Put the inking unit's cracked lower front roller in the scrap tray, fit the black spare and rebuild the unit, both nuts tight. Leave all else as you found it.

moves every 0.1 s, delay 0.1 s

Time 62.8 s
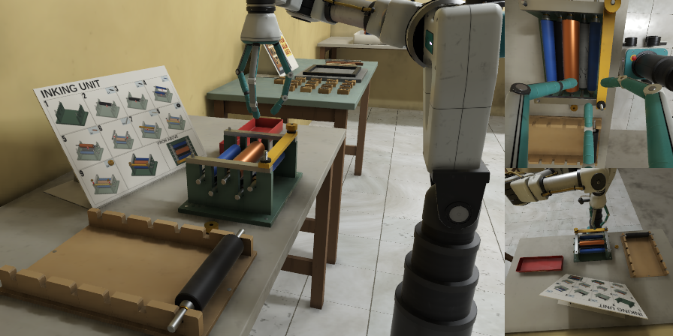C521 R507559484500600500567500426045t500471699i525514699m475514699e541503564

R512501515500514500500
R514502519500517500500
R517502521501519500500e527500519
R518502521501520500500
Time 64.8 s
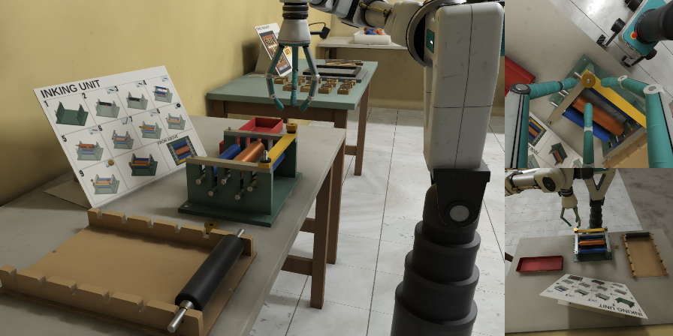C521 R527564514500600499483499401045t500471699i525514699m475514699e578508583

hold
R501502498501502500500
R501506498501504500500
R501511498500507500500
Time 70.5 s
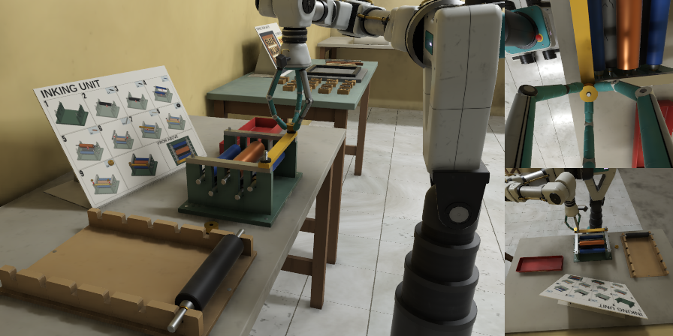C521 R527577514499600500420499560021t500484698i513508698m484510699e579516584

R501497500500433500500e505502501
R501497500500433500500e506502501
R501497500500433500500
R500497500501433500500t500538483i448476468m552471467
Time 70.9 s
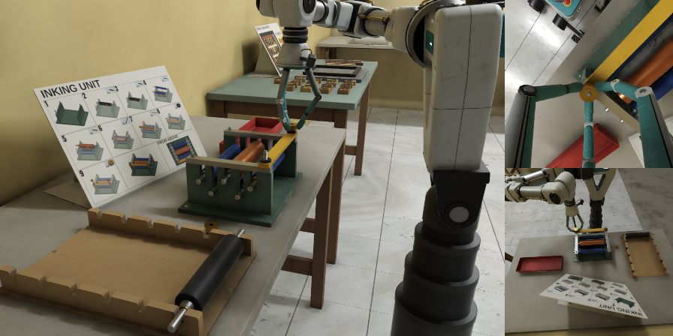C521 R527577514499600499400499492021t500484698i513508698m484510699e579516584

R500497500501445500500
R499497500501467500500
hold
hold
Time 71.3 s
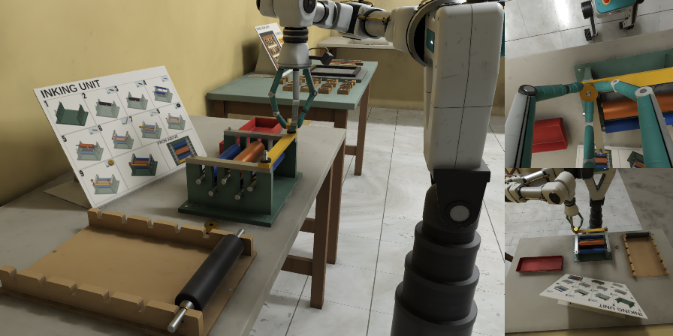C521 R527577514500600499416499446021t500484698i513508698m484510699e579517584

hold
R499497500500500500500t500529488i459481478m541477478
Rt500510497i485493495m515492495
Rt500499500i500500501m499500500
Rt500499500i501501500m499500500
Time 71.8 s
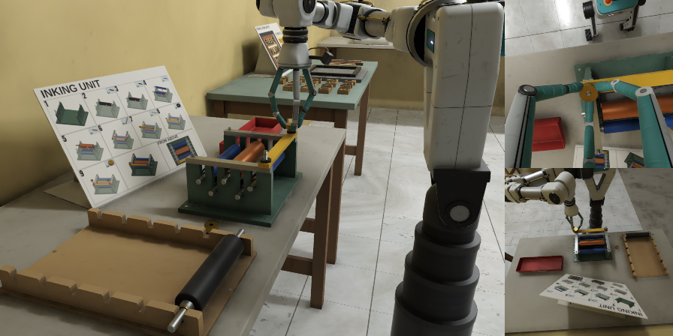C521 R527577514500600499416499445024t500482698i515509699m484510699e579517584

Rt500499500m499501500
R500498499t500499500i501501499m498501500
Rt500495500i505503500m495503500
Rt500491501i508505500m494503500
Rt500492501
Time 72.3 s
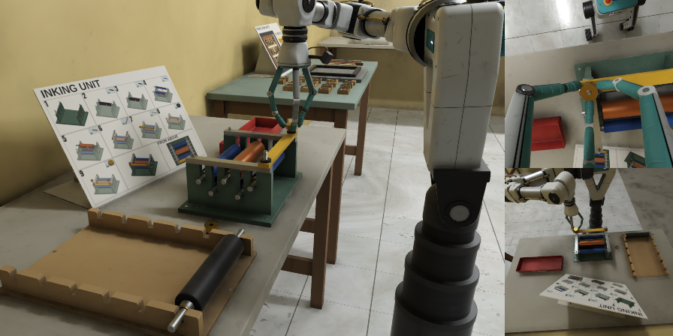C521 R527576514500600499416499446033t500478698i519511699m479513699e579517584

Rt500496501i503502500
R501499498500504500500m499500500
R501499498500523500500
R501499498500544500500e505497501
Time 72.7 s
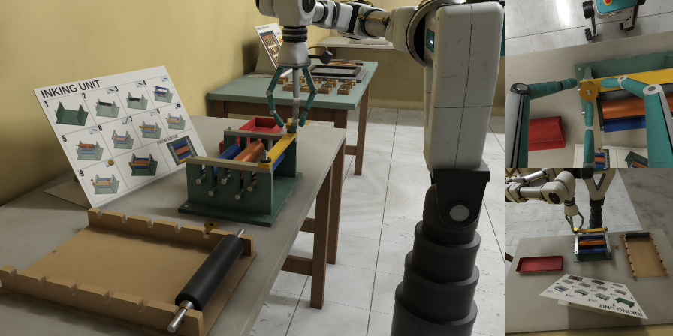C521 R527576514500600499414499449043t500472699i524514699m476514699e579517584

R501499499500559500500e505496501
R501499499500564500500e505497501
R501499499500566500500e505499501
R500499499500566500500e505499501
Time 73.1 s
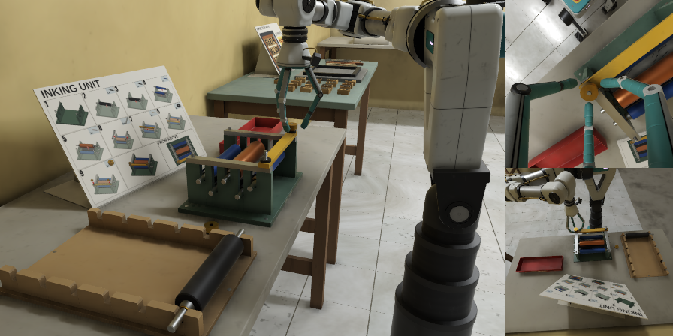C521 R527577514500600500401500517043t500472699i524514699m476514699e579516584

R501499498500566500500e505499501
R501499499500565500500e506499501
R500499499500565501500e506499501
R501498498500566501500e505499501
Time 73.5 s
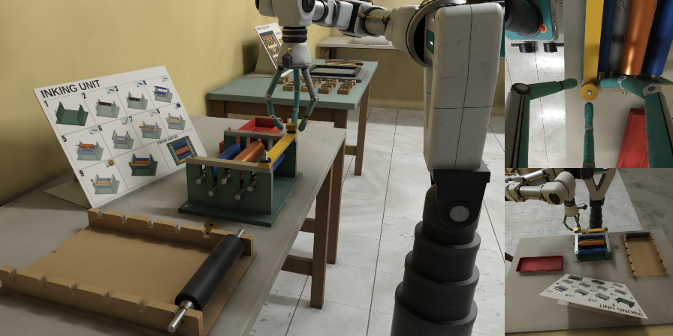C521 R527577514500600500445500584043t500472699i524514699m476514699e579515584

R501499498500566500500e504499501
R501498499500566500500
R501499499500566500500
R501499499500566500500
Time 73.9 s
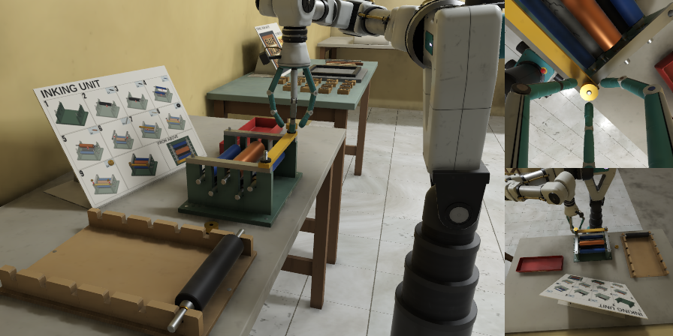C521 R527577514500600500525500597043t500472699i524514699m476514699e579515584

R500499498500565500500
R500499498500565500500e505497501
R501499498501566500500e504496501
R501499498501566500500e505497502
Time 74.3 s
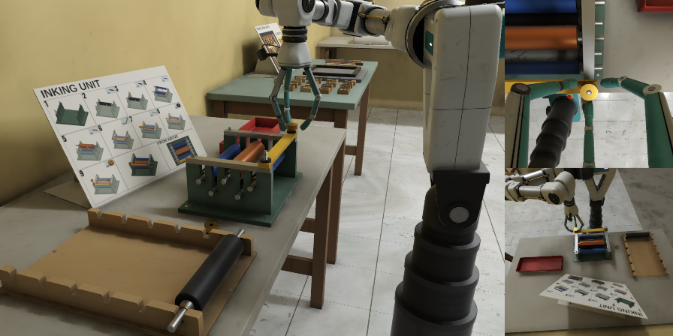C521 R527577514500600500588500548043t500472699i524514699m476514699e580514584

R501499498500566500500e505499501
R500499499500566500500e505499501
R500498499500566500500e504499501
R501498498500565500500e504499501
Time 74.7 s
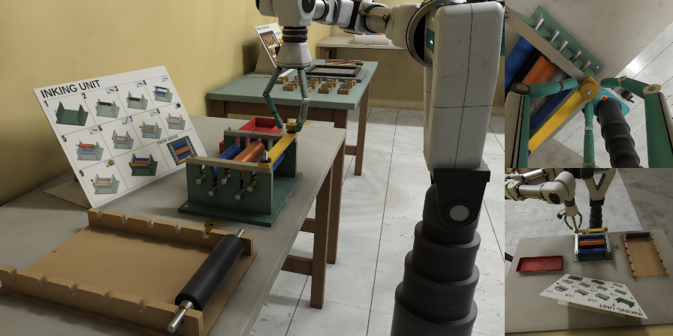C521 R527577514501600500595499468043t500472699i524514699m476514699e580513584

R500499498500565500500e504499501
R501499499500566500500
R501499499500566500500
R501499499500566500500
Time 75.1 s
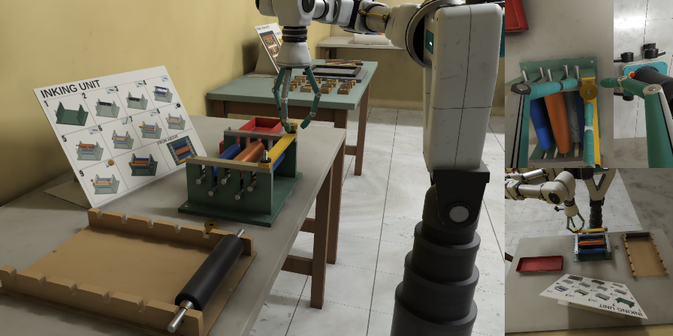C521 R527576514501600500541499409043t500472699i524514699m476514699e580513584

R501499499500566500500
R501499499501562500500e504497501
R501499499500543500500
R501499499500521500500
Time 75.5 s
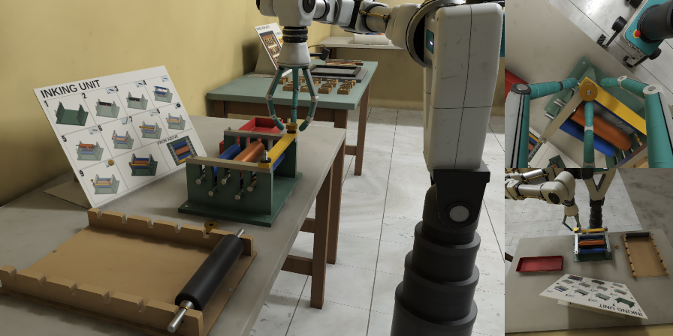C521 R527577514500600500464500407043t500472699i524514699m476514699e580512584

hold
hold
hold
R500499498t500503500i498498500m502498500
Rt500505500i496497500m504497500
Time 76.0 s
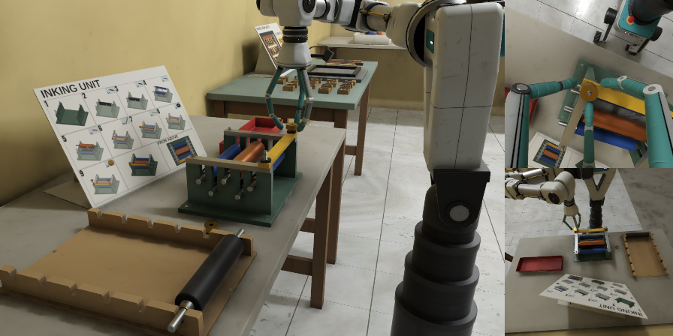C521 R527577514500600499455499411043t500472699i524514699m476514699e580512584

Rt500505500
Rt500505500i496498500m504498500
Rt500505500i496498500m504498500
Rt500505500i496498500m504498500
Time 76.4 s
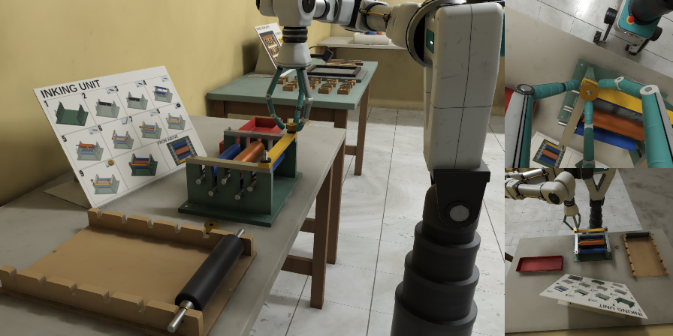C521 R527577514500600499455499411031t500479699i520511699m481511699e580512584

Rt500505500i496498500m504498500
Rt500501500i496498500m501500500
Rt500504498i495497498m505497498
Rt500511496i487492495m515491495
Rt500517494i480488491m522487491
Rt500514496i484490494m517490494
R501498499500496500500t500513496
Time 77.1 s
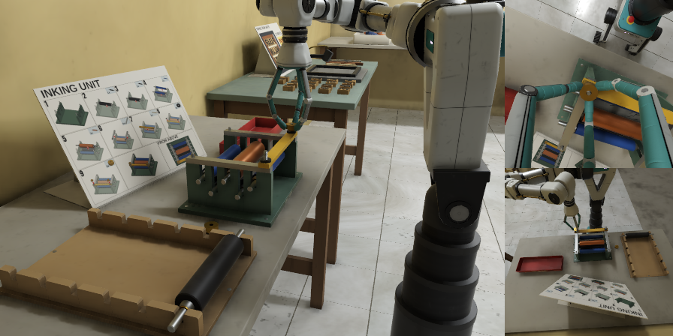C521 R527577514500600499455499411023t500483699i515509699m484510699e580512584

R501498499500477500500
R502498498500456500500
R501498498501441500500
R501498498501436500500e503500501
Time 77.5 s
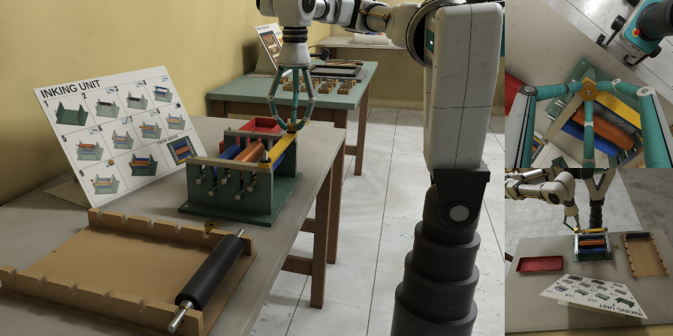C521 R527577514501600499497499400023t500483699i515510699m483509699e580513584

R501498498500434500500
R501498498500434500500
R500498498500434500500t500514496i485488494m518490493
R500498497501434500500t500516495i483487493m521489492
